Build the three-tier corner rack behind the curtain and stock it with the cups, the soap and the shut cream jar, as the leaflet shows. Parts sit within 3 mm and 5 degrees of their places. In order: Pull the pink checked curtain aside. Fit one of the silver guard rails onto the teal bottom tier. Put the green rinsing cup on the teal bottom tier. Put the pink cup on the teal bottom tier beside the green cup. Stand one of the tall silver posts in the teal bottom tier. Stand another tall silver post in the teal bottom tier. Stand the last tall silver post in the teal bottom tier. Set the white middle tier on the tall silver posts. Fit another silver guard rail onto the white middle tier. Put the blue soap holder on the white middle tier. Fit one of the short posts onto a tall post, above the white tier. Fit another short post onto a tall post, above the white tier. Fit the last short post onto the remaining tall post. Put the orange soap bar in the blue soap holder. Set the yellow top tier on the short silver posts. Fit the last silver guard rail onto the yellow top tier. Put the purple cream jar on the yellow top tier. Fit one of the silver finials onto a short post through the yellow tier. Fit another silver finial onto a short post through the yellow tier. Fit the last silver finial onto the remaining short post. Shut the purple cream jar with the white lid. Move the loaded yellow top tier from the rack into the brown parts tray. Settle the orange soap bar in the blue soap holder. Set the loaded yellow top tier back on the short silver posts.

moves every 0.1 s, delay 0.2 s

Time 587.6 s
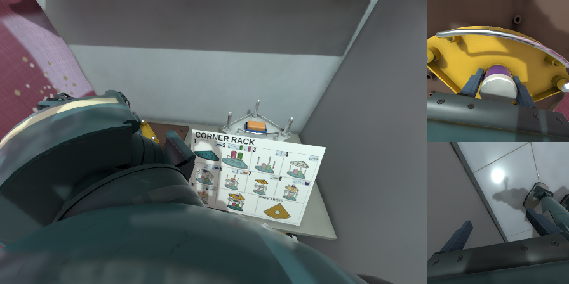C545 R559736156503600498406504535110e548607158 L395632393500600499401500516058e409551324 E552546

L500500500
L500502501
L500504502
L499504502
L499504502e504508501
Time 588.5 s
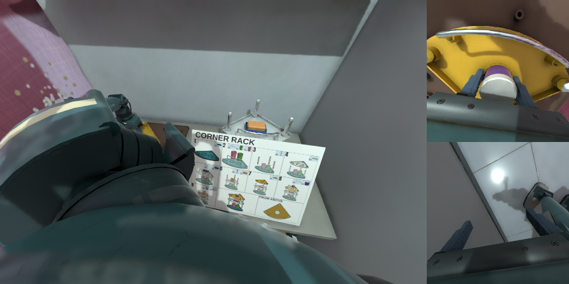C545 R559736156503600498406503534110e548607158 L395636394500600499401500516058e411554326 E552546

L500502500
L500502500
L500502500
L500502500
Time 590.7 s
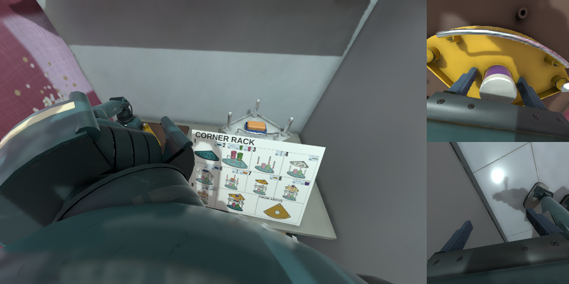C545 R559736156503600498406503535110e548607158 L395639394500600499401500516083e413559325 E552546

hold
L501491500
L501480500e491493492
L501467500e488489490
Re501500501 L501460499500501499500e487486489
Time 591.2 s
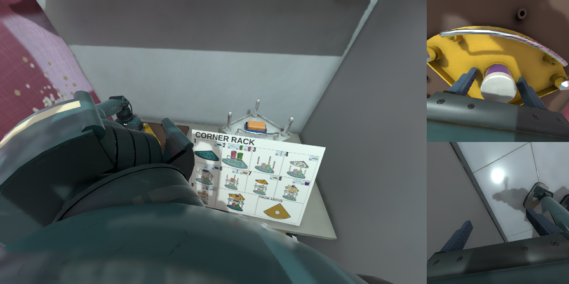C545 R559736156503600498406503535110e548607158 L395636394500600499401500516083e412558325 E552546

L505457500e489485491
L510459500e491488492
L520463499e492492492
Re501500502 L529469497
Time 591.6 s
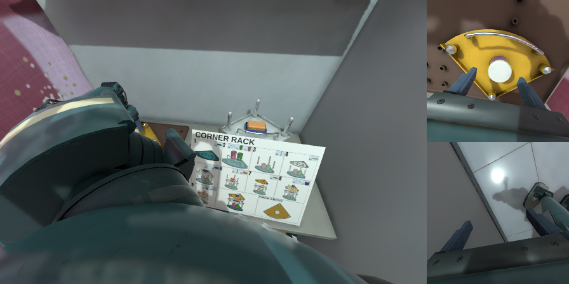C545 R559736156503600498406503534110e548607158 L397619394500600500401500517083e407553321 E552546

L536473496
L539475496
L539476495e499500499
L538476495e501501501
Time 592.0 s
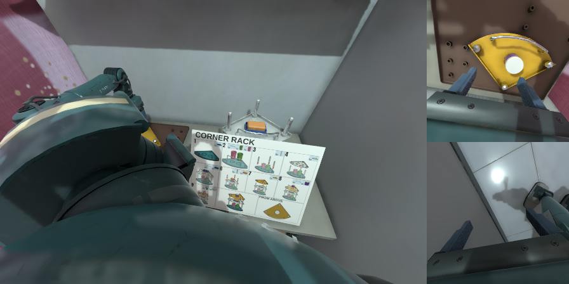C545 R559736156503600498406503535110e548607158 L409606393500600500401500517083e404550318 E552546

L538476495
L538475496
L540475496
L542475496500500500500
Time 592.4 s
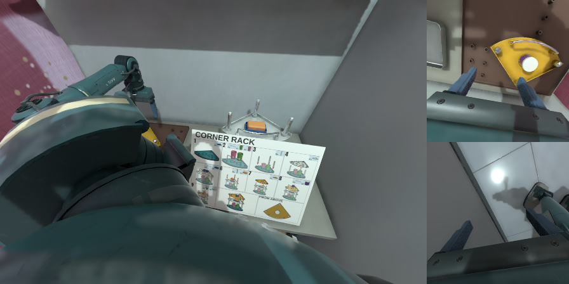C545 R559736156503600498406503535110e547607158 L425596391500600500401500517083e404549318 E552546

L542475495
L542477495e511496515
L542481495
L543484496
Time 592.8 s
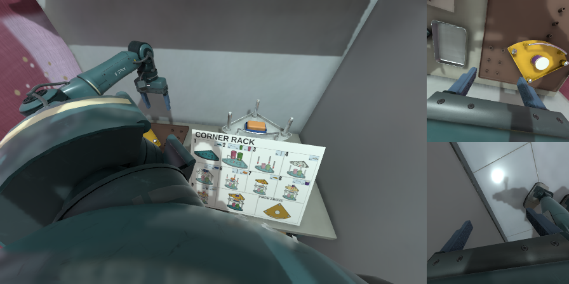C545 R559736156503600498406503535110e547607158 L443585389500600500401500516083e407546323 E552546

L544488495
L546490495
L545492495
L545494494
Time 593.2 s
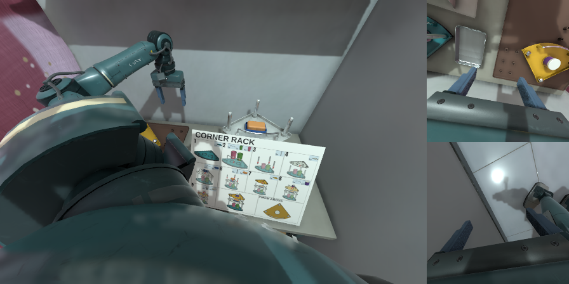C545 R559736156503600498406503535110e548607158 L461579387500600500401500516083e412542330 E552546

L544494492
L544493491
L545493492500499499500
L546493494
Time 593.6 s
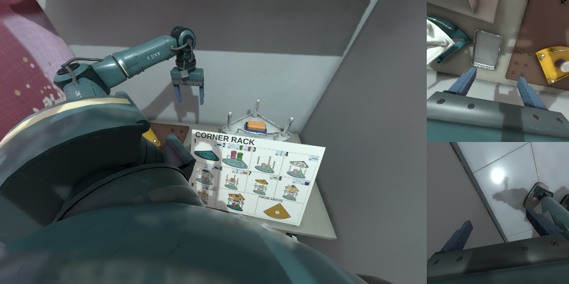C545 R559736156503600498406503535110e548607158 L480576384500600500401500516083e420537338 E552546

L545494494
L545495493
L544497493e531484514
L543499493e533483512
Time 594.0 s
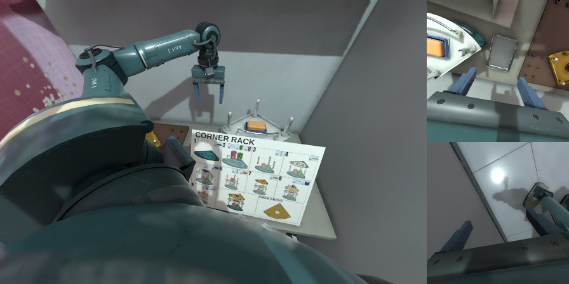C545 R559736156503600498406503535110e548607158 L500573381500600500401500515083e432531345 E552546

L544499494
L545499494
L545500495
L545501495
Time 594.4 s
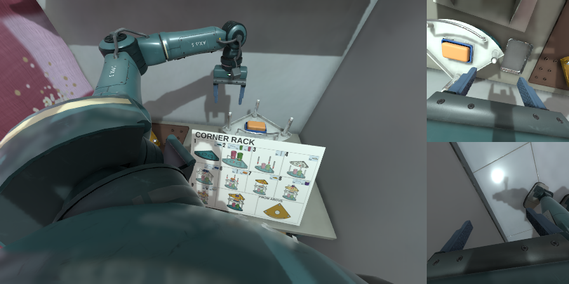C545 R559736156503600498406503535110e548607158 L518572378500600500401500515083e446525351 E552546

L545501494
L544502493
L537511494
L528523496
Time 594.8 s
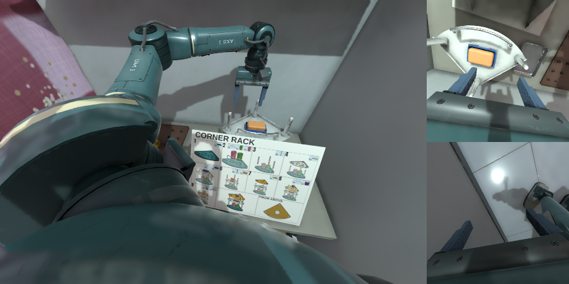C545 R559736156503600498406503535110e548607158 L538573375500600500401500515083e463521353 E552546

L518535497
L511540497
L505535498
L501525499
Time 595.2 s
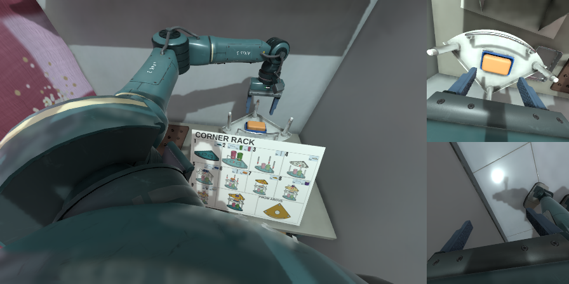C545 R559736156503600498406503535110e548607158 L548584373500600500401500515083e475523354 E552546

L500513500
hold
hold
hold
